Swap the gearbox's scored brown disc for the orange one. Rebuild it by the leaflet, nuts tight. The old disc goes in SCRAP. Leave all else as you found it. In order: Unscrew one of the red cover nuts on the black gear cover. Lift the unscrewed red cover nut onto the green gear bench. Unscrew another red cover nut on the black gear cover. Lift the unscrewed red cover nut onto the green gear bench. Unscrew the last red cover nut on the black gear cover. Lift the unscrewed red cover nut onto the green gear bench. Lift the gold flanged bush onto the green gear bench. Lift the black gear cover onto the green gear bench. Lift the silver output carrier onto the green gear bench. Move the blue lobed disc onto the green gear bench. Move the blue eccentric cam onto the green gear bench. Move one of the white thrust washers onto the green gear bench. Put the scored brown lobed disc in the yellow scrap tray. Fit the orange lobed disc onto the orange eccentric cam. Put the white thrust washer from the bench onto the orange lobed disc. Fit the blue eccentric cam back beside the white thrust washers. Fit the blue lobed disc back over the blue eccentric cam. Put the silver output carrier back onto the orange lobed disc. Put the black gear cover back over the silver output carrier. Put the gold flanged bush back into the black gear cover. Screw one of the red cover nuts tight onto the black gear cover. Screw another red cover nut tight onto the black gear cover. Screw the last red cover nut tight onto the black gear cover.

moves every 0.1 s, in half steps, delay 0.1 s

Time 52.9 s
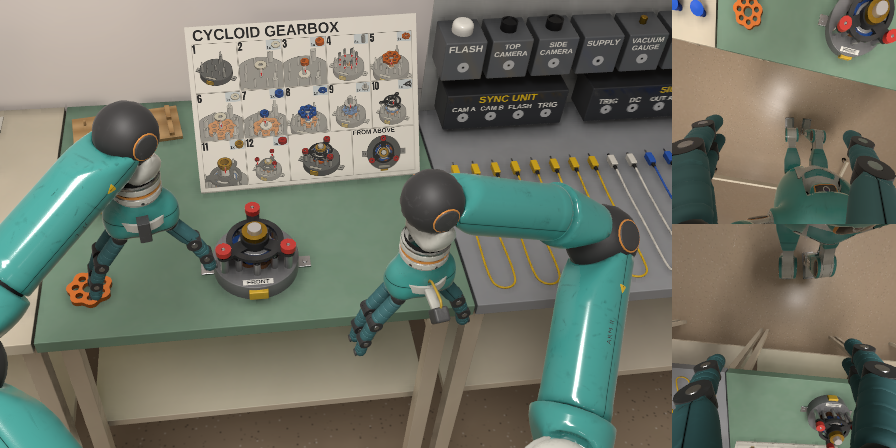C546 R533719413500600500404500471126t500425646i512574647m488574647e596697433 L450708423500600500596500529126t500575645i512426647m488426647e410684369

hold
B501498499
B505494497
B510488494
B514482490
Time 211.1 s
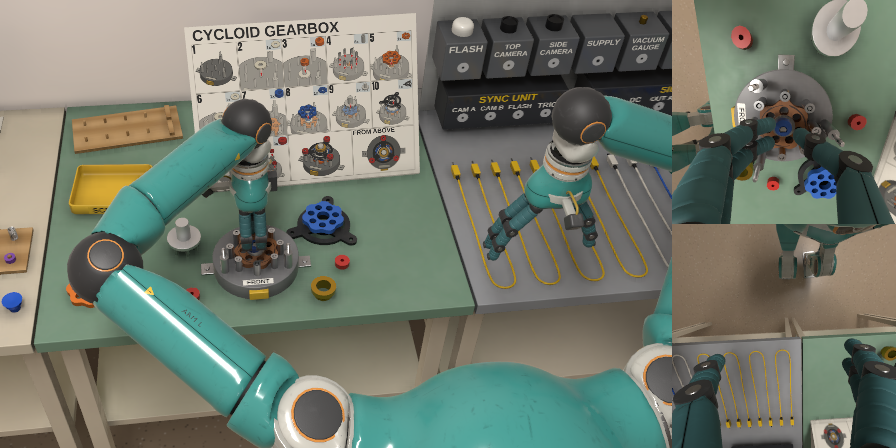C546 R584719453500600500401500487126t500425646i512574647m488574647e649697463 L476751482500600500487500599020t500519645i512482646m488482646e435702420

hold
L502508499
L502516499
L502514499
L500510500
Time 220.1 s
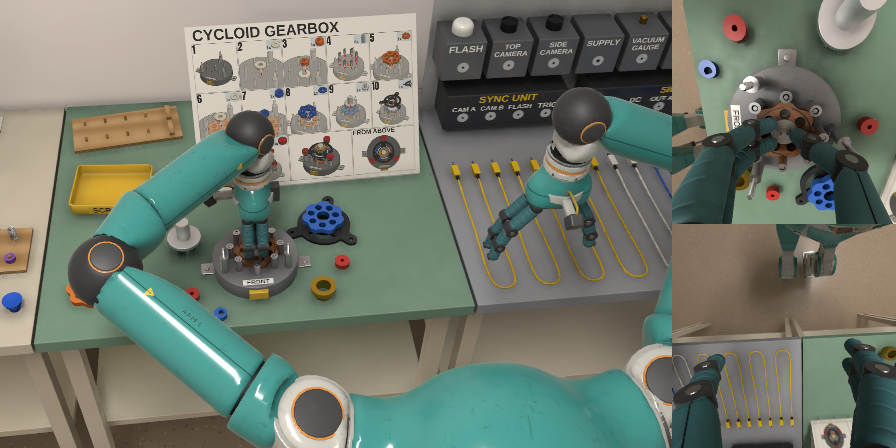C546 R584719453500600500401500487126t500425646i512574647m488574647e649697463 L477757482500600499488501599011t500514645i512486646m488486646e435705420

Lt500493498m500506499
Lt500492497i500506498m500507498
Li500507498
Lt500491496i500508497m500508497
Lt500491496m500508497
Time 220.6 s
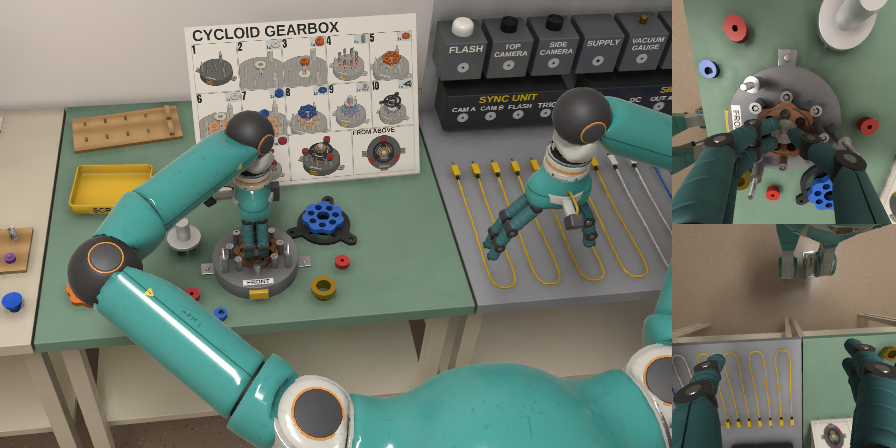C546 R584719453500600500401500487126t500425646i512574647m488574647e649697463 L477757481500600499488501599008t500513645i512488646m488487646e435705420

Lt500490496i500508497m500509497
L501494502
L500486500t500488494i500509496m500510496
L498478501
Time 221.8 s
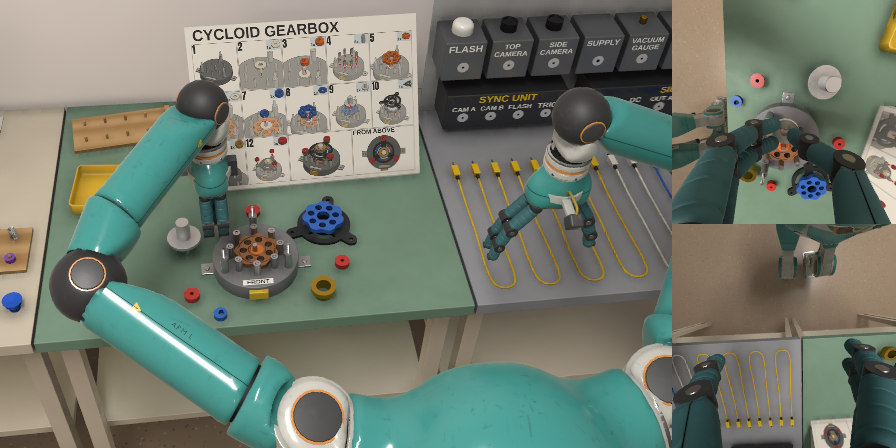C546 R583719453500600500401500487126t500425646i512574647m488574647e649697463 L459741477501600499479501598007t500512644i512488646m488487646e432702412

L405532476499478503500t500481490i500515493m500516492
L429556482499482503500
L455578489500486500500t500481490i500516493m500517492
L478586493
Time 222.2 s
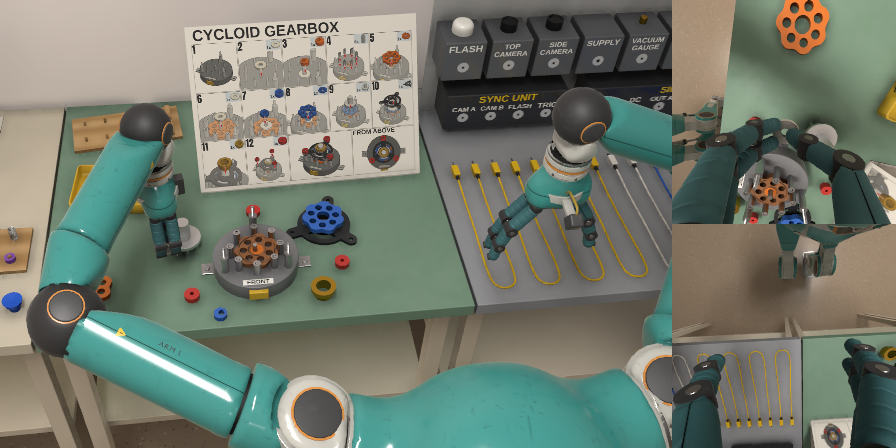C546 R584719453500600500401500487126t500425646i512574647m488574647e649697463 L441750473501600499464501593005t500510643i512489646m488487646e426706402

L493582498t500483491i500515493m500516493
L500560500t500484492i500514494m500515494
L500538500t500511506i500493504m500493504
L500516500
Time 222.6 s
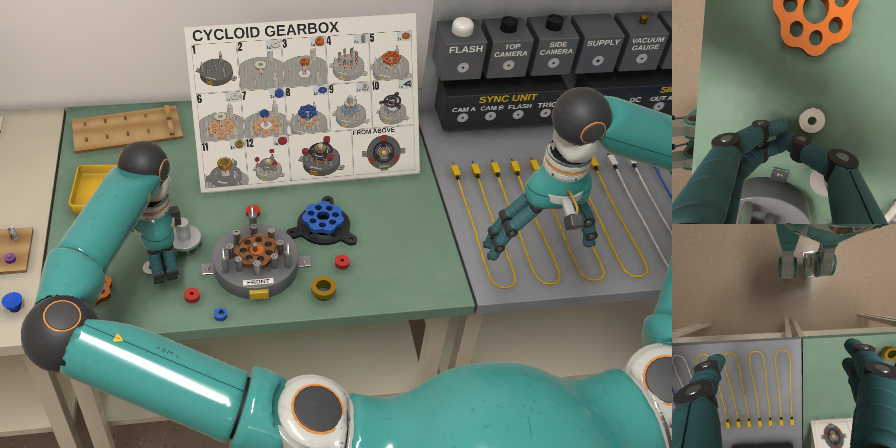C546 R584719453500600500401500487126t500425646i512574647m488574647e649697463 L439766472501600499463501593000t500501639i512496643m488496643e425710399

hold
L502500499i500496501
Lt500502501
L500500500
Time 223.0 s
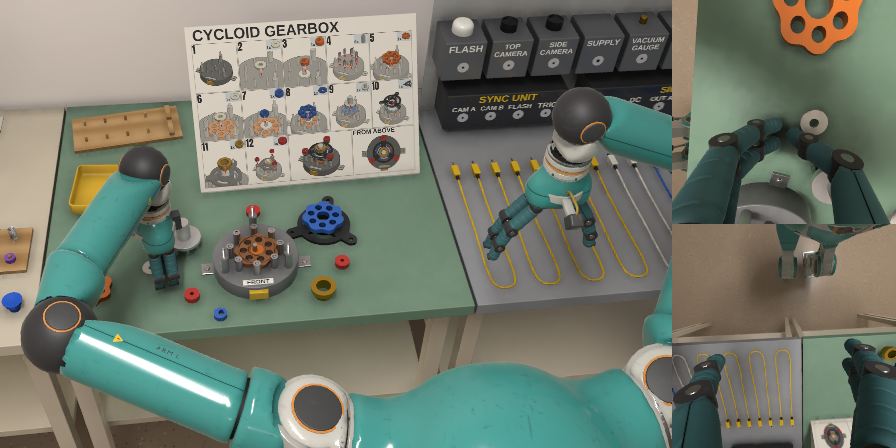C546 R584719453500600500401500487126t500425646i512574647m488574647e649697463 L439767472501600499463501593005t500512645i512489647m488489646e424710399

L500498500
hold
L500496500
hold
hold
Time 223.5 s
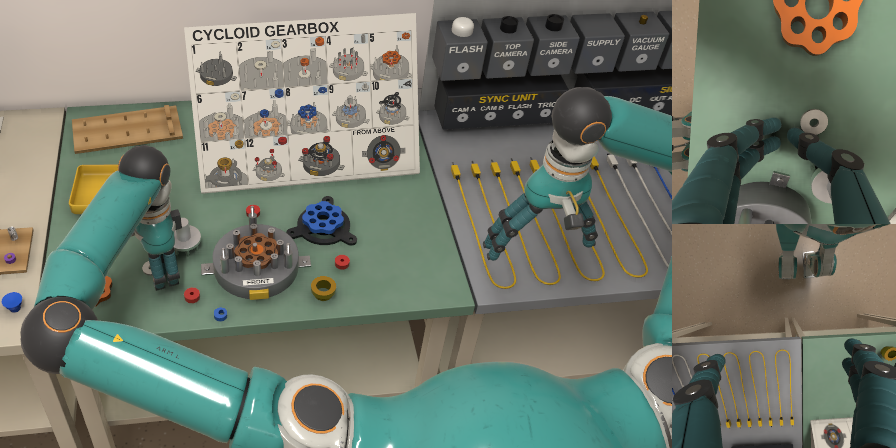C546 R584719453500600500401500487126t500425646i512574647m488574647e649697463 L439767472501600499463501593006t500512645i512489646m488489646e424710399

hold
L500494500
L500486500
L500474500e503490503
L500468500e503490501
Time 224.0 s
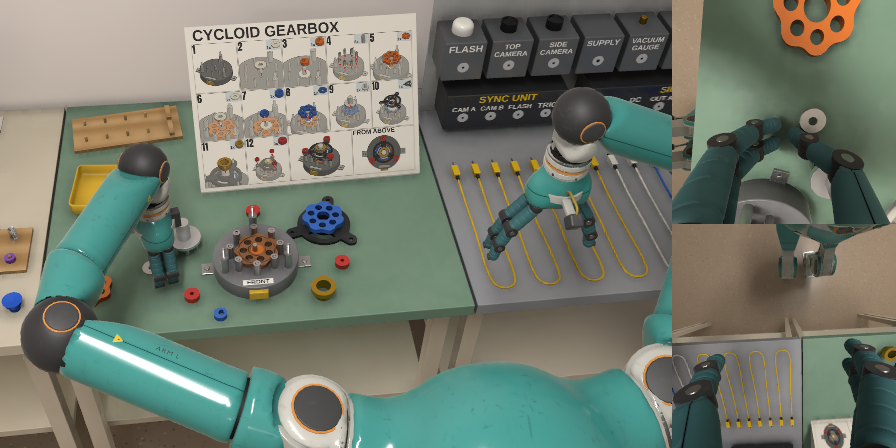C546 R584719453500600500401500487126t500425646i512574647m488574647e649697463 L439765472501600499463501593006t500512645i512489646m488489646e425710399

L500478500e503492501
L500494500
hold
hold
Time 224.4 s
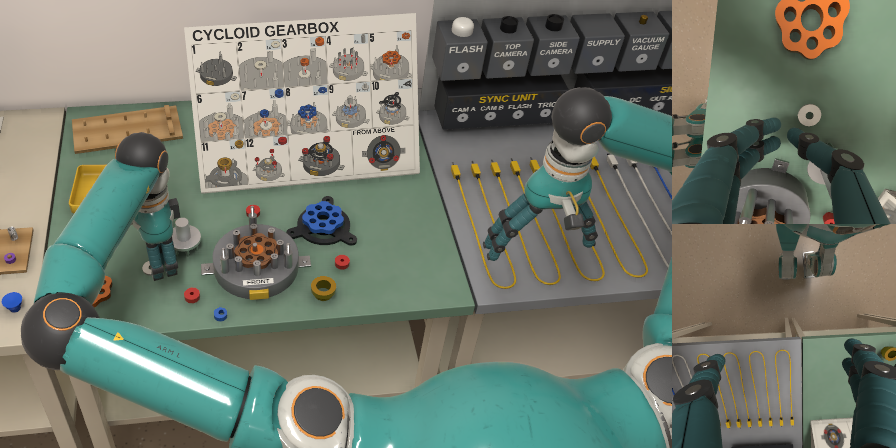C546 R584719453500600500401500487126t500425646i512574647m488574647e649697463 L439760472501600499463501593006t500512645i512489646m488489646e425708399

L500476500t500504500i500496500m500495500
L500452500500494500500t500513500i500487500m500487500
L507436502500472500500t500521500i500479500m500479500
L517430504498448501500t500526500i500474500m500474500
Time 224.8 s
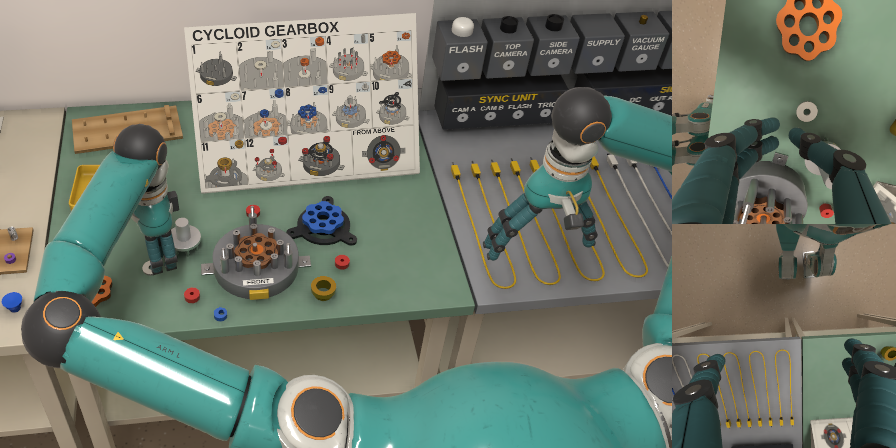C546 R584719453500600500401500487126t500425646i512574647m488574647e649697463 L439755472501600499461501592013t500516645i512485646m488485646e425707400

L540440510498434501500t500528500i500472500m500472500
L564456516500426500500t500524500i500475500m500475500
L580478519499422498500
L586492518499422498500
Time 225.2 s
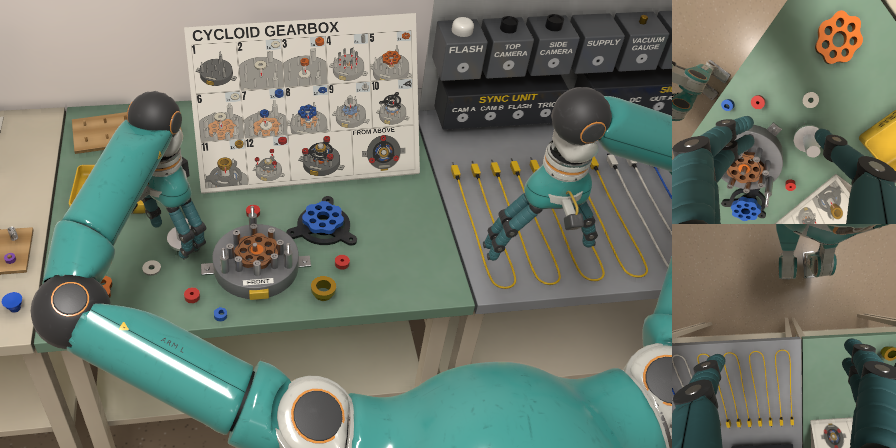C546 R584719453500600500401500487126t500425646i512574647m488574647e649697463 L448742474501600499423501564074t500547646i512455647m488455647e428704405

L586500518499422498500e522480536
L587500520499422498500
L587500520499422498500
L582508518499424498500
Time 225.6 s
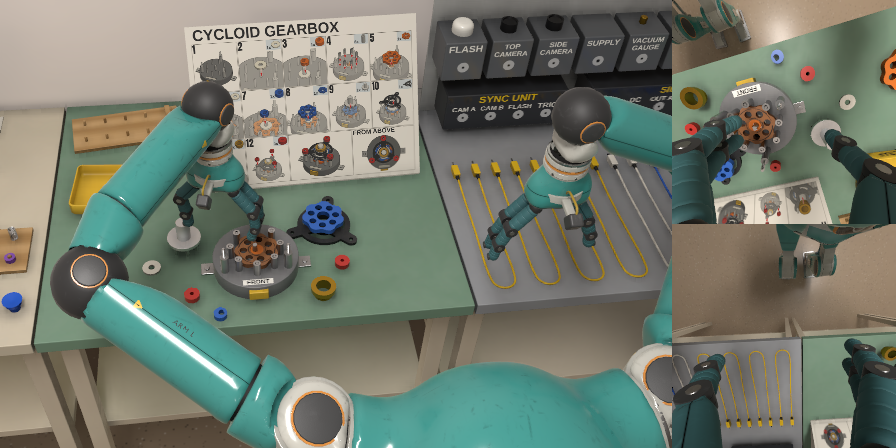C546 R584719453500600500401500487126t500425646i512574647m488574647e649697463 L467741479502600499401502511090t500554646i512447647m488447647e433700414

L561528513501436497500
L535546508501454497500
L514546503500474500500
L504534500500492500500
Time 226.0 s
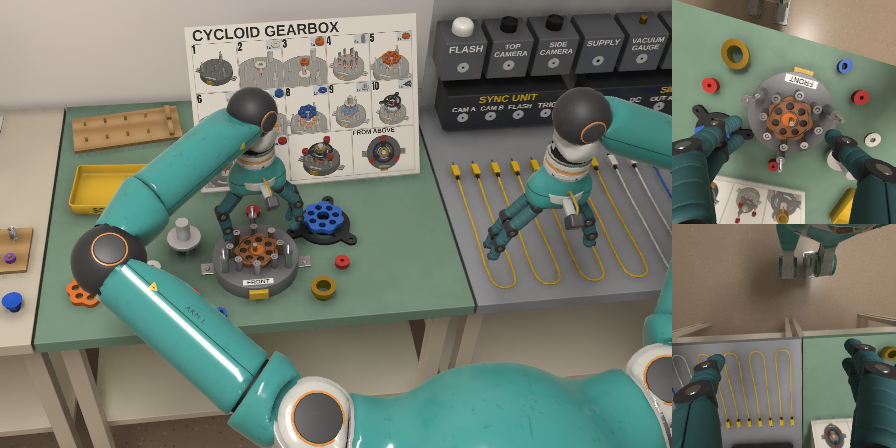C546 R584719453500600500401500487126t500425646i512574647m488574647e649697463 L480747482503600500407502464091t500554646i512446647m488447647e437699420

L500518500
hold
hold
L500500500
